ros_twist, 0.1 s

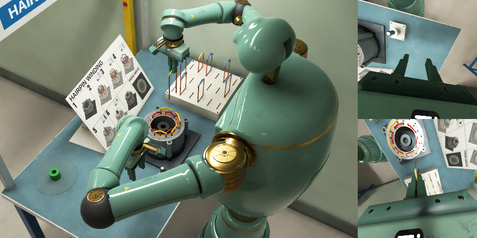R 421 -188 319, 0 -1 -100, 99 -14 0, 2. L 329 207 221, -1 0 -100, 0 100 0, 44. Base. Camera -148 823 1334, 31 -59 -74, -87 -49 2

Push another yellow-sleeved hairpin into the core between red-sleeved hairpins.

right_twist: {linear: {x: 0.086, y: 0.210, z: -0.003}, angular: {x: 0.00, y: 0.00, z: -0.08}}
right_gripper: {position: 0.000}
left_twist: {linear: {x: 0.000, y: 0.000, z: 0.000}, angular: {x: 0.00, y: 0.00, z: 0.00}}
left_gripper: {position: 0.044}
cmd_vel: {linear: {x: 0.000, y: 0.000}, angular: {z: 0.00}}
